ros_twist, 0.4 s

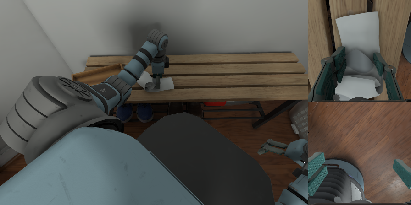R 454 -212 490, 0 0 -100, 0 -100 0, 120. L 432 364 482, 0 -2 -100, -71 -71 1, 55. Camera 81 48 1079, 36 35 -86, 69 -72 -1

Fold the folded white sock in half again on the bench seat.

right_twist: {linear: {x: 0.000, y: 0.000, z: 0.000}, angular: {x: 0.00, y: 0.00, z: 0.00}}
right_gripper: {position: 0.120}
left_twist: {linear: {x: -0.019, y: -0.027, z: 0.037}, angular: {x: -0.05, y: -0.11, z: 0.01}}
left_gripper: {position: 0.072}
